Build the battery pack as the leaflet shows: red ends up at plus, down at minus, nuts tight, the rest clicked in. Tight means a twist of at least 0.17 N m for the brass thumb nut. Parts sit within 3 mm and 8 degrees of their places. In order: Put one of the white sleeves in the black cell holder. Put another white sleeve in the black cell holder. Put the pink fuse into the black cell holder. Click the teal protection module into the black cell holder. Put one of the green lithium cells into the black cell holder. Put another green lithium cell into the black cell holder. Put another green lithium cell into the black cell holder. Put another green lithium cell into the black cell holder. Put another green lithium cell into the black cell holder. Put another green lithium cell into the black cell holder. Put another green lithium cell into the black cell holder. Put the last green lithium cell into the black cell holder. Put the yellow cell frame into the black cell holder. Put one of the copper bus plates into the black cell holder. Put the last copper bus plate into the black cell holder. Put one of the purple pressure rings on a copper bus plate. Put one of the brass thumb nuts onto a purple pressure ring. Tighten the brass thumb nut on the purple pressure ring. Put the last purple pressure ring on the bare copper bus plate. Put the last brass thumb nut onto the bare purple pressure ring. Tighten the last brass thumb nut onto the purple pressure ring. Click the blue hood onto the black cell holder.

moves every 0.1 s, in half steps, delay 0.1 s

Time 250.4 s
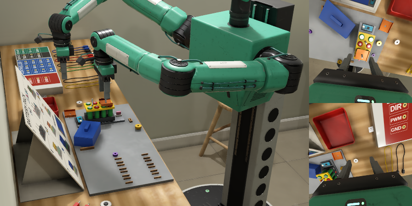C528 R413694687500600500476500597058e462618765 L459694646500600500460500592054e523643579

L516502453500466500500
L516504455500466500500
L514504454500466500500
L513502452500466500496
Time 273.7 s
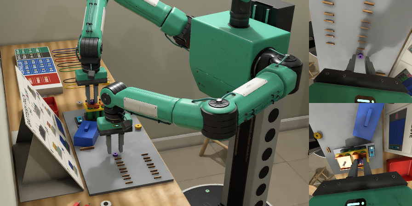C528 R447702645500600500405500468016e453608730 L473719588500600500405500468028e551655538

R502502500
R502502500
R501502498
R501502498
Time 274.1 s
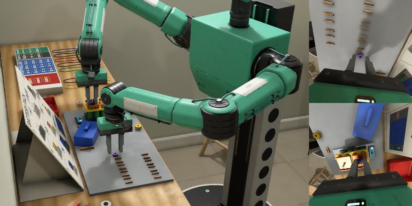C528 R447703645500600500405500468016e453608729 L473719588500600500405500468028e551655538

R502498500
hold
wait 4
R502498500500500500515
R502498500500500500510
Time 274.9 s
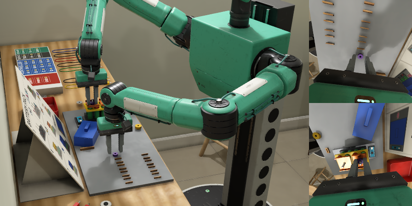C528 R447703645500600500405500468016e453608729 L473719588500600500405500468028e551655538

hold
R504498499
hold
hold
R502490501
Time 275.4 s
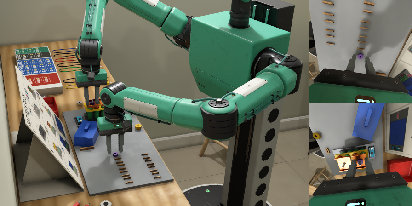C528 R447703645500600500405500468026e453608729 L473719588500600500405500468028e551655538

R504482501
R504468501500500502505
R501460504500498502500
R493470524500492500500
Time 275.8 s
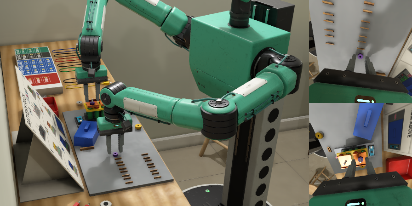C528 R447699645500600500405500468031e454607730 L473719588500600500405500468028e551655538

R485488551500486500504
R479502570500478500500
R480514574500476500500
R486536557500480500500
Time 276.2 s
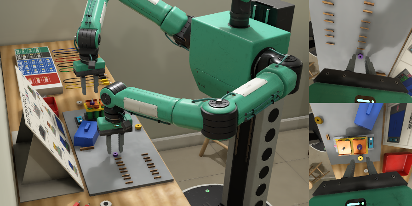C528 R443697656500600500410500456035e456608741 L473719588500600500405500468028e551655538

R494556534500484500500
R499562515502488501500
R503560503
R503552497500498500500
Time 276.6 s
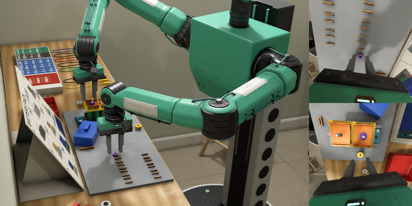C528 R442709663500600500415500447035e455615748 L473719588500600500405500468028e552655538

R503544497
R501530498
R501518498
R501506498
